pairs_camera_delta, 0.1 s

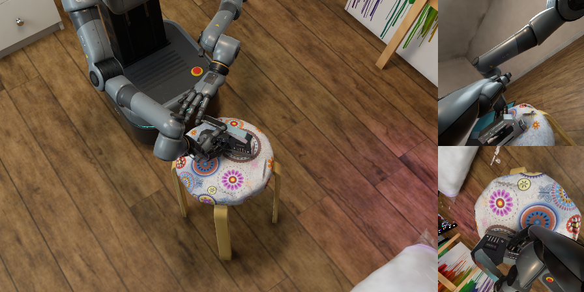R 12 -25 1740, 76 -52 39, 2 62 79, 61, tips 19 0 123, 26 76 124, 6 78 125, -15 79 122. L -63 -111 1791, -15 84 52, 45 -41 79, 28, tips 58 -103 74, 33 -143 96, 6 -153 101, -20 -131 110. Camera 1980, -5 -54 -84

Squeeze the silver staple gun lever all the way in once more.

R: position x=+0 y=-4 z=-6 rotation rx=+0.3 ry=+0.5 rz=-0.4 grip=+1 thumb thumb_x=-3 thumb_y=+10 thumb_z=+0 index index_x=+1 index_y=+12 index_z=+0 middle middle_x=+0 middle_y=+10 middle_z=-1 ring ring_x=-1 ring_y=+8 ring_z=-2 | L: position x=+3 y=-9 z=-12 rotation rx=+2.3 ry=-0.9 rz=-0.3 grip=+1 thumb thumb_x=+0 thumb_y=+0 thumb_z=+0 index index_x=+0 index_y=+0 index_z=+0 middle middle_x=+0 middle_y=-1 middle_z=-1 ring ring_x=+1 ring_y=+6 ring_z=+4
